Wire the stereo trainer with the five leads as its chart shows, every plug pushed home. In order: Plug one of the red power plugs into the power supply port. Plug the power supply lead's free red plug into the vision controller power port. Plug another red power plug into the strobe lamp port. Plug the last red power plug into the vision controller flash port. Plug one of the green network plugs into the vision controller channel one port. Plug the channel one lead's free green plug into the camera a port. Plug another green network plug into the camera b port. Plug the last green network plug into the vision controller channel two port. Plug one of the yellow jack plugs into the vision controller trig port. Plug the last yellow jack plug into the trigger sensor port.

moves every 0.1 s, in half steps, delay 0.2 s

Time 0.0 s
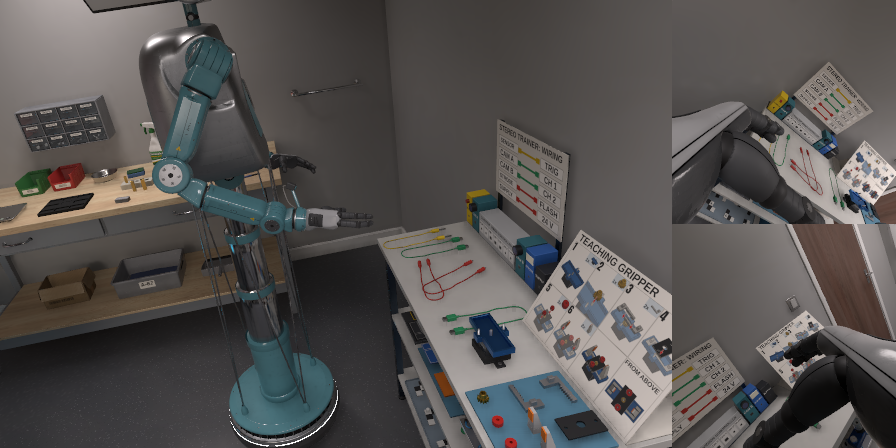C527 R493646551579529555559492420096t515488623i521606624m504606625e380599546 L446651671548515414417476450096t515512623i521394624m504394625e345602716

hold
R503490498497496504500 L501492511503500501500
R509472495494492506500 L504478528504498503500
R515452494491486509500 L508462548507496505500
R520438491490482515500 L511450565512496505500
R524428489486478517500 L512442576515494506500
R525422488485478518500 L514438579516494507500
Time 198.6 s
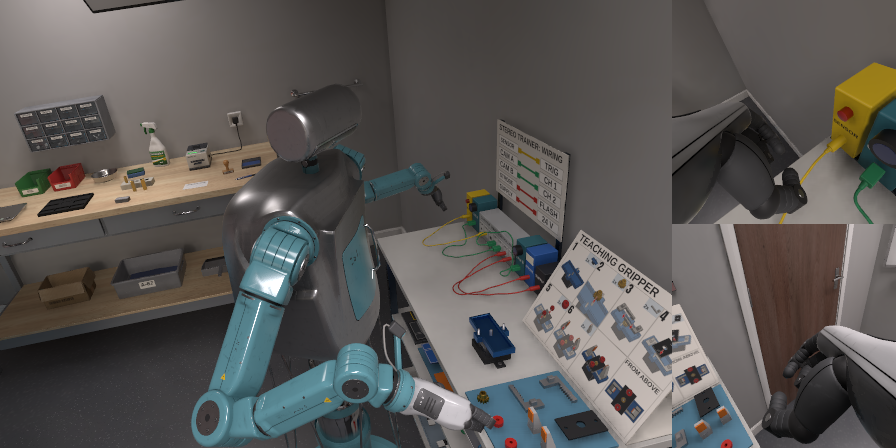C527 R534667398555570546565500424011t517528606i518566608m506543574e427667405 L575709671542589483491485401012t518472606i517434608m507456574e488664625

L425458489498534501500t499508500i499492499
L441466492500528500500t498512502i499488500
L466480496500516500500t498509501
L487494498t499505500
hold
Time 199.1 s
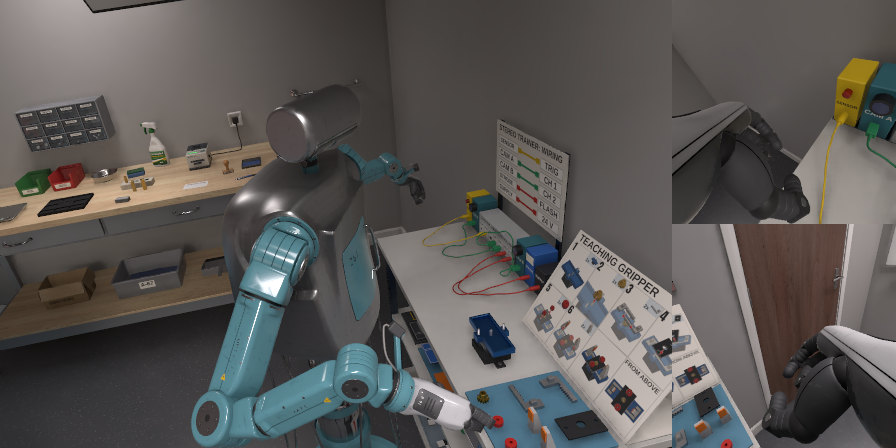C527 R534667398555570546565500424011t517528606i518566608m506543574e427667405 L556698668535590473463486408026t516481607i516425608m507456574e465656626

hold
hold
hold
hold
hold
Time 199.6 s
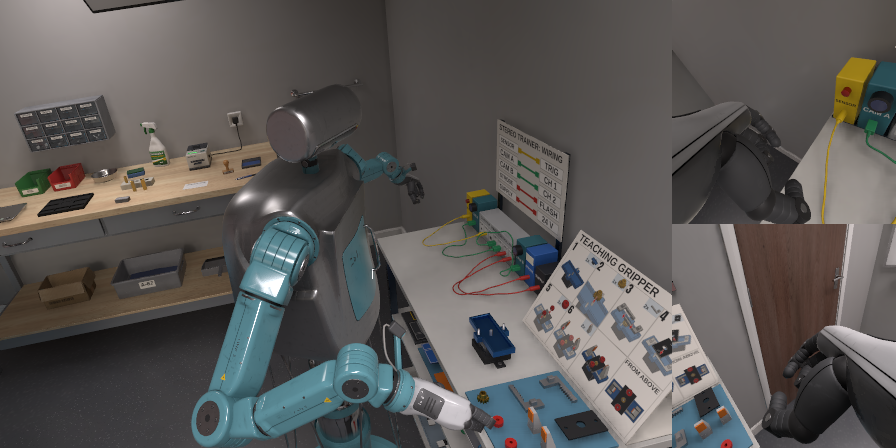C527 R534667398555570546565500424011t517528606i518566608m506543574e427667405 L555698668535590472462486408030t516484607i516422608m507456574e464656626

hold
hold
hold
hold
hold
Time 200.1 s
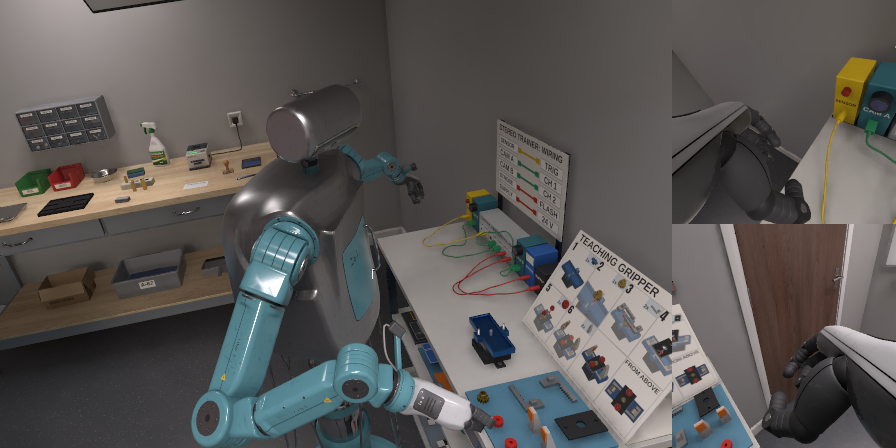C527 R534667398555570546565500424011t517528606i518566608m506543574e427667405 L555698668535590472462486408030t516484607i516422608m507456574e464656626

done
